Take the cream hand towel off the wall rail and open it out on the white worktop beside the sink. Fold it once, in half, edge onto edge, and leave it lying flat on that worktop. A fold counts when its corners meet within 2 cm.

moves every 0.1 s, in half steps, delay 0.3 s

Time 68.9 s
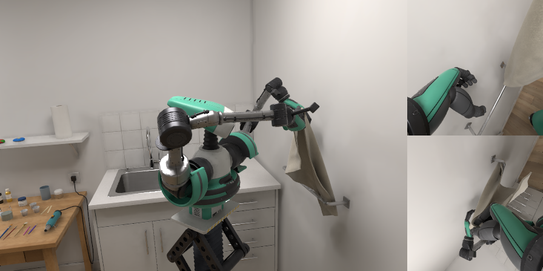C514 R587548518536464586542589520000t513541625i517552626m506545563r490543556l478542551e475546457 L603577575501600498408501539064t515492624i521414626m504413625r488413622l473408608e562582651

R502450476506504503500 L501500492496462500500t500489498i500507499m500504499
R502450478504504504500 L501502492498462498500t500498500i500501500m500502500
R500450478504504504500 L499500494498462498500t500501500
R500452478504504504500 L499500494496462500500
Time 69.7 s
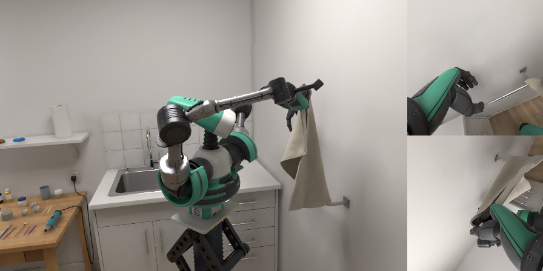C514 R588526507543460581538589523000t513541625i517552626m506545563r490543556l478542551e474544460 L603578571504600494402502481046t515484624i521423626m504422625r488422622l473419609e549564645

R502450478504504504500e518502498 L501500492496462498500e509472473
R502452476504504504500 L499500492498462500500e509472469
R502452478504504504500 L499500492498462500500e511472467
R507458473504506504500 L501504486496468498500e517478472
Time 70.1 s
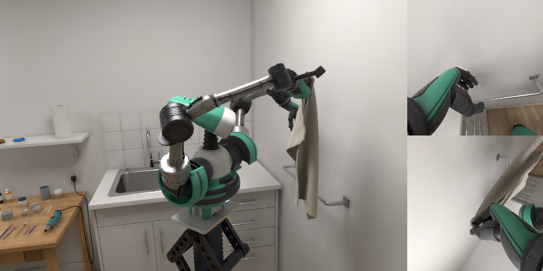C514 R588517502547459578537589525000t513541625i517552626m506545563r490543556l478542551e476544462 L604578570506600494410502457047t515484624i521422626m504422625r488422622l473419609e547557639

R515468470504506504500 L502508476494476497500e517482472
R529488465504508502500 L502516460491488495500e528488475
R542506462502510502500 L503522443489500493500e534494479
R550514457502512504500 L504526433489508491500e532494479
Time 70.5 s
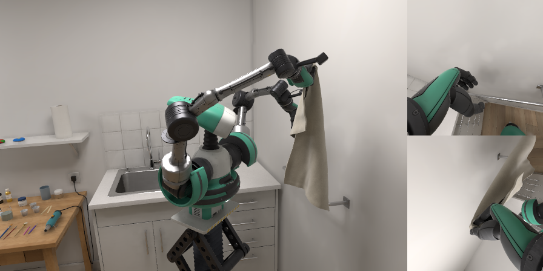C514 R589506496551458575535590526000t513541625i517552626m506545563r490543556l478542551e480543464 L604579566508599492425501434047t515484624i521422626m504422625r488422622l473419609e550551633

R552518455502512504500 L505528429489510489500e538496476
R550518455502512504500 L503526431489510489500e540498476
R546516459502512502500 L504524435487510491500e542502478
R537514468502510502500 L503520447489510493500e532502481
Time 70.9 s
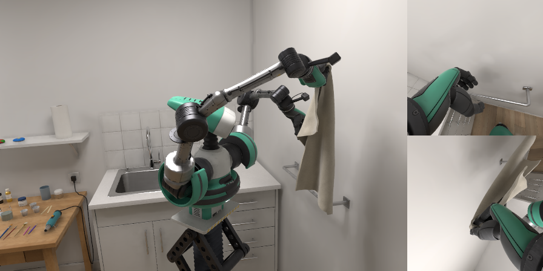C514 R598507488557458571535590525000t513541625i517552626m506545563r490543556l478542551e487544464 L604584554514598486425501433047t515484624i521422626m504422625r488422622l473419609e556549628

R526508477 L501514466493508495500e517498486
R513504491500504502500 L498506482496504496500e505498493
R502500498
hold
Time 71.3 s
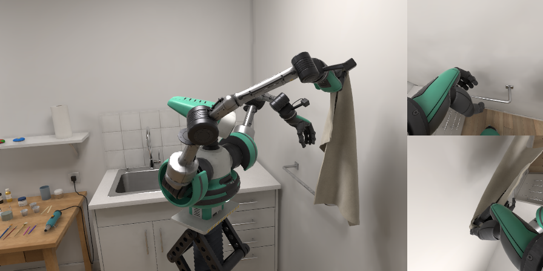C514 R607511480563458566535591524000t513541625i517552626m506545563r490543556l478542551e495547464 L605588542518596478422500438047t515484624i521422626m504422625r488422622l473419609e564548622

hold
hold
hold
hold
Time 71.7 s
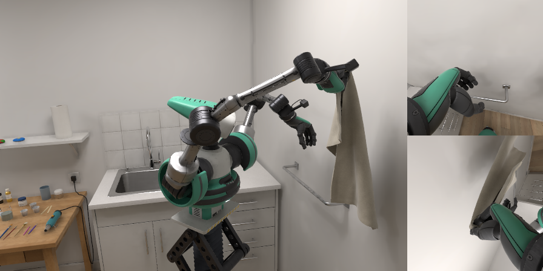C514 R609511479564459565535591523000t513541625i517552626m506545563r490543556l478542551e497548465 L605589540519595476421500439047t515484624i521422626m504422625r488422622l473419609e564548621

hold
hold
hold
hold
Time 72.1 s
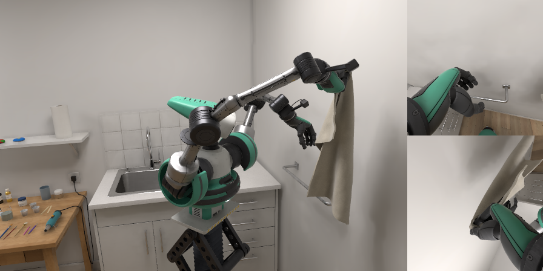C514 R609511478564459565535591523000t513541625i517552626m506545563r490543556l478542551e497548465 L605589540519595476421500439047t515484624i521422626m504422625r488422622l473419609e564548621

hold
hold
hold
hold
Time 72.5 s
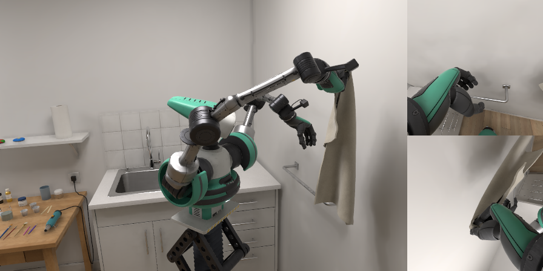C514 R609511479564459565535591523000t513541625i517552626m506545563r490543556l478542551e497548465 L605589540519595476421500439047t515484624i521422626m504422625r488422622l473419609e564548621

hold
hold
hold
hold
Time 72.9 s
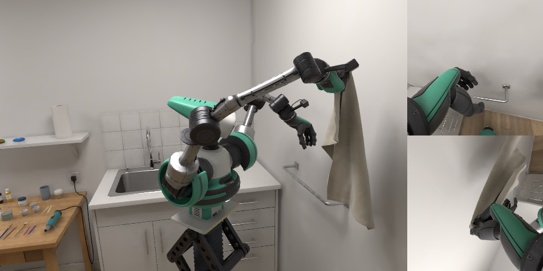C514 R609511478564459565535591523000t513541625i517552626m506545563r490543556l478542551e497548465 L605589540519595476421500439047t515484624i521422626m504422625r488422622l473419609e564548621

hold
hold
hold
hold
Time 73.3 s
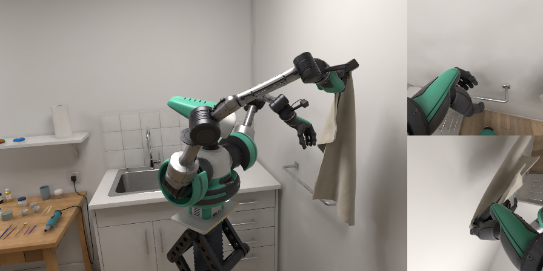C514 R609511479564459565535591523000t513541625i517552626m506545563r490543556l478542551e497548465 L605589540519595476421500439047t515484624i521422626m504422625r488422622l473419609e564548621

hold
hold
hold
hold
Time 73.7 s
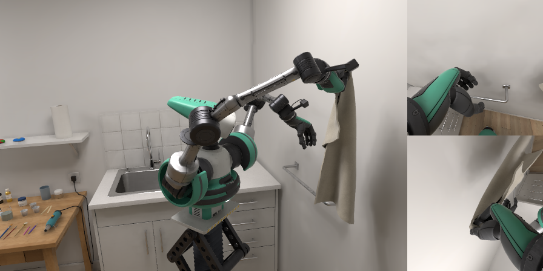C514 R609511479564459565535591523000t513541625i517552626m506545563r490543556l478542551e497548465 L605589540519595476421500439047t515484624i521422626m504422625r488422622l473419609e564548621

hold
hold
hold
hold
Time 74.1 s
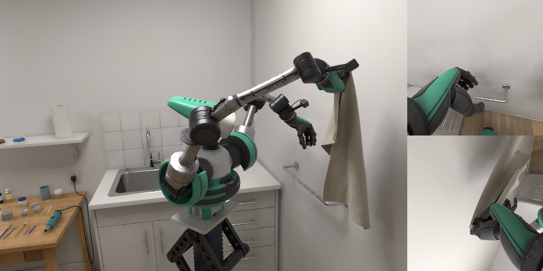C514 R609511479564459565535591523000t513541625i517552626m506545563r490543556l478542551e497548465 L605589540519595476421500439047t515484624i521422626m504422625r488422622l473419609e564548621

hold
hold
hold
hold
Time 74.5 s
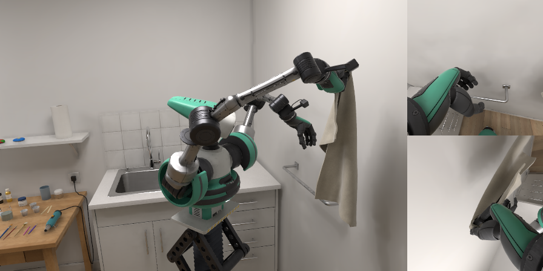C514 R609511479564459565535591523000t513542625i517552626m506545563r490543556l478542551e497548465 L605589540519595476421500439047t515484624i521422626m504422625r488422622l473419609e564548621

hold
hold
hold
hold
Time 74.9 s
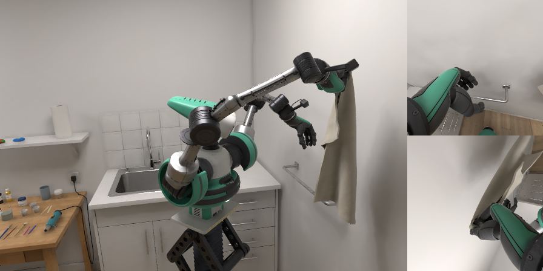C514 R609511479564459565535591523000t513542625i517552626m506545563r490543556l478542551e497548465 L605589540519595476421500439047t515484624i521422626m504422625r488422622l473419609e564548621

hold
hold
hold
hold
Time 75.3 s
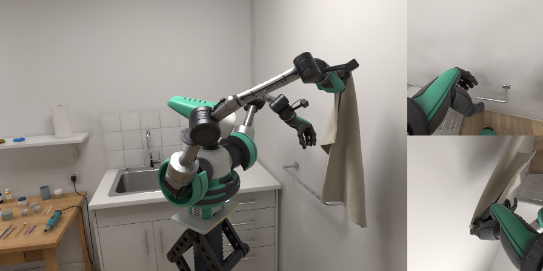C514 R609511479564459565535591523000t513542625i517552626m506545563r490543556l478542551e497548465 L605589540519595476421500439047t515484624i521422626m504422625r488422622l473419609e564548621

hold
hold
hold
hold
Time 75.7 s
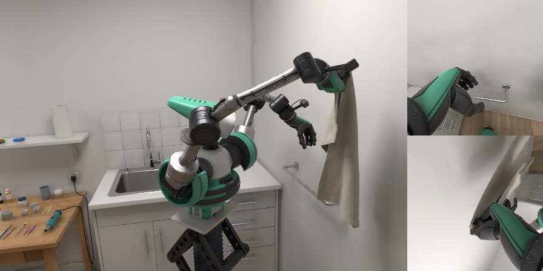C514 R609511479564459565535591523000t513542625i517552626m506545563r490543556l478542551e497548465 L605589540519595476421500439047t515484624i521422626m504422625r488422622l473419609e564548621

hold
hold
hold
hold
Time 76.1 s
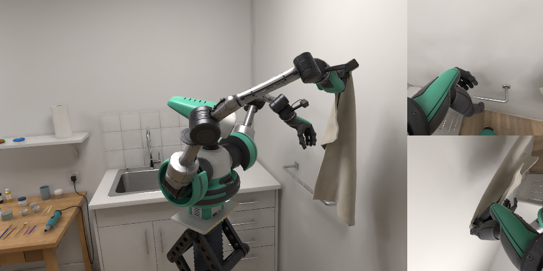C514 R609511479564459565535591523000t513542625i517552626m506545563r490543556l478542551e497548465 L605589540519595476421500439047t515484624i521422626m504422625r488422622l473419609e564548621

hold
hold
hold
hold
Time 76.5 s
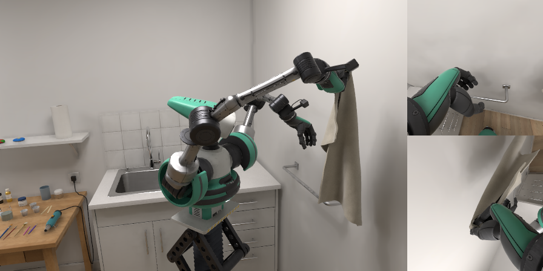C514 R609511479564459565535591523000t513542625i517552626m506545563r490543556l478542551e497548465 L605589540519595476421500439047t515484624i521422626m504422625r488422622l473419609e564548621

hold
hold
hold
hold
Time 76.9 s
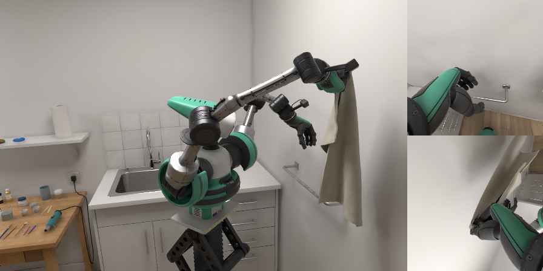C514 R609511479564459565535591523000t513542625i517552626m506545563r490543556l478542551e497548465 L605589540519595476421500439047t515484624i521422626m504422625r488422622l473419609e564548621

hold
hold
hold
hold
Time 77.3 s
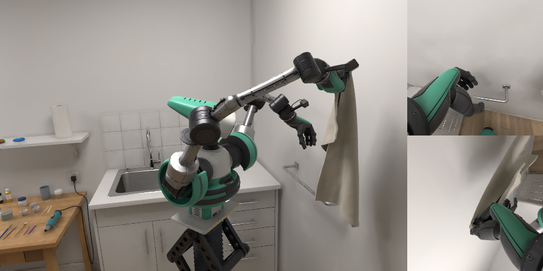C514 R609511479564459565535591523000t513542625i517552626m506545563r490543556l478542551e497548465 L605589540519595476421500439047t515484624i521422626m504422625r488422622l473419609e564548621

hold
hold
hold
hold
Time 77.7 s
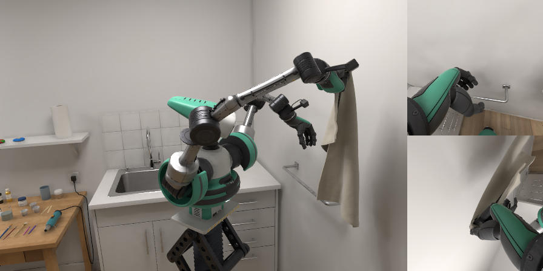C514 R609511479564459565535591523000t513542625i517552626m506545563r490543556l478542551e497548465 L605589540519595476421500439047t515484624i521422626m504422625r488422622l473419609e564548621

hold
hold
hold
hold
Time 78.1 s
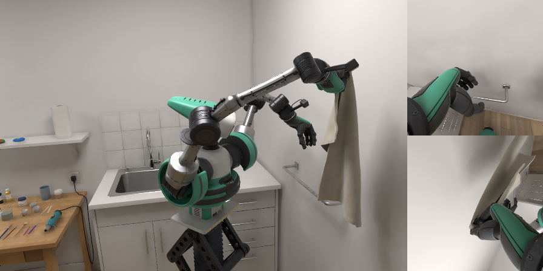C514 R609511479564459565535591523000t513542625i517552626m506545563r490543556l478542551e497548465 L605589540519595476421500439047t515484624i521422626m504422625r488422622l473419609e564548621

hold
hold
hold
hold
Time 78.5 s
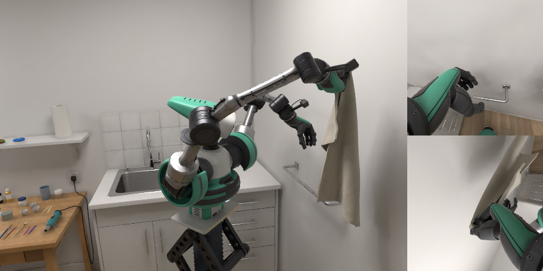C514 R609511479564459565535591523000t513542625i517552626m506545563r490543556l478542551e497548465 L605589540519595476421500439047t515484624i521422626m504422625r488422622l473419609e564548621

hold
hold
hold
hold
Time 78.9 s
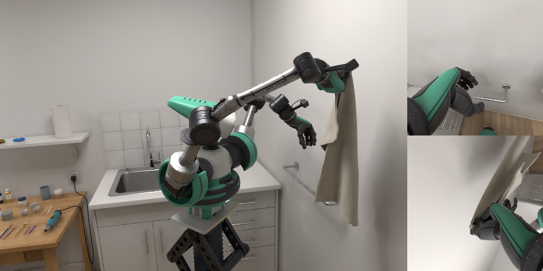C514 R609511479564459565535591523000t513542625i517552626m506545563r490543556l478542551e497548465 L605589540519595476421500439047t515484624i521422626m504422625r488422622l473419609e564548621

hold
hold
hold
hold
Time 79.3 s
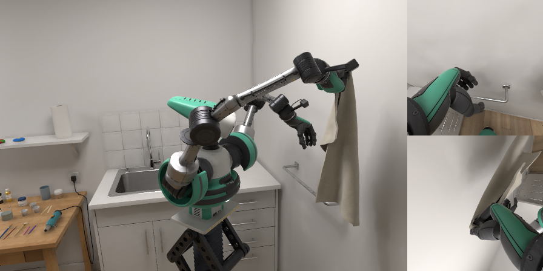C514 R609511479564459565535591523000t513542625i517552626m506545563r490543556l478542551e497548465 L605589540519595476421500439047t515484624i521422626m504422625r488422622l473419609e564548621

hold
hold
hold
hold
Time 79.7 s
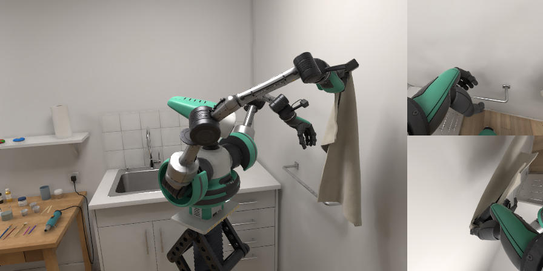C514 R609511479564459565535591523000t513542625i517552626m506545563r490543556l478542551e497548465 L605589540519595476421500439047t515484624i521422626m504422625r488422622l473419609e564548621

hold
hold
hold
hold
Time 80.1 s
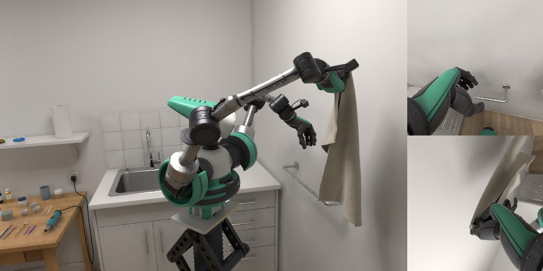C514 R609511479564459565535591523000t513542625i517552626m506545563r490543556l478542551e497548465 L605589540519595476421500439047t515484624i521422626m504422625r488422622l473419609e564548621

hold
hold
hold
hold
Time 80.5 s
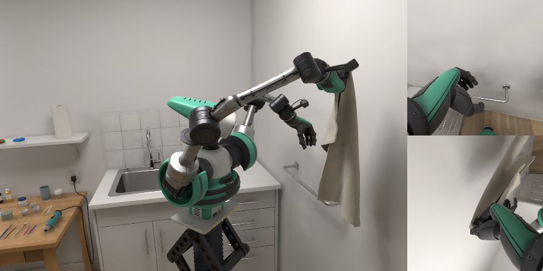C514 R609511479564459565535591523000t513542625i517552626m506545563r490543556l478542551e497548465 L605589540519595476421500439047t515484624i521422626m504422625r488422622l473419609e564548621

hold
hold
hold
hold
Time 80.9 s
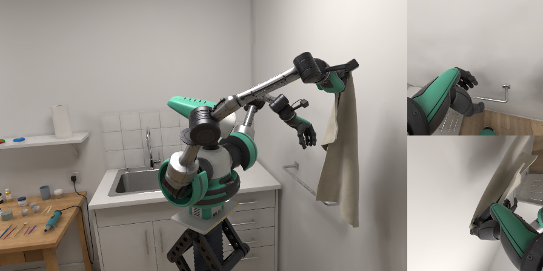C514 R609511479564459565535591523000t513542625i517552626m506545563r490543556l478542551e497548465 L605589540519595476421500439047t515484624i521422626m504422625r488422622l473419609e564548621

hold
hold
hold
hold
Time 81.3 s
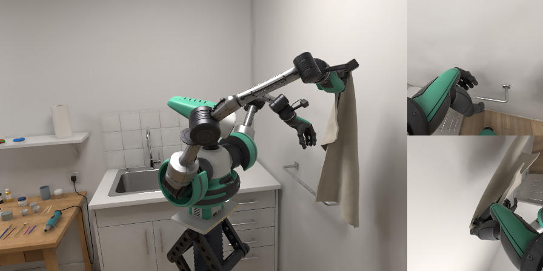C514 R609511479564459565535591523000t513542625i517552626m506545563r490543556l478542551e497548465 L605589540519595476421500439047t515484624i521422626m504422625r488422622l473419609e564548621

hold
hold
hold
hold
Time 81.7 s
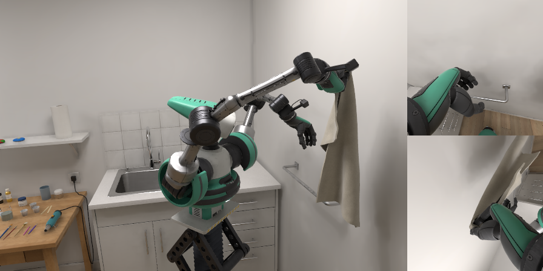C514 R609511479564459565535591523000t513542625i517552626m506545563r490543556l478542551e497548465 L605589540519595476421500439047t515484624i521422626m504422625r488422622l473419609e564548621

hold
hold
hold
hold
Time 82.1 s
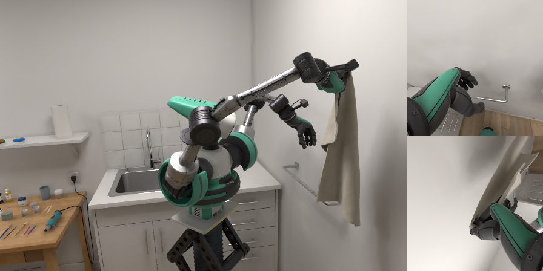C514 R609511479564459565535591523000t513542625i517552626m506545563r490543556l478542551e497548465 L605589540519595476421500439047t515484624i521422626m504422625r488422622l473419609e564548621

hold
hold
hold
hold
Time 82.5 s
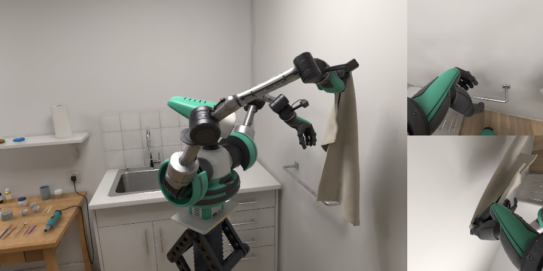C514 R609511479564459565535591523000t513542625i517552626m506545563r490543556l478542551e497548465 L605589540519595476421500439047t515484624i521422626m504422625r488422622l473419609e564548621

hold
hold
hold
R502500500502502500500 L501504494498502498500t500503500i500497500m500497500r500497500l500498500
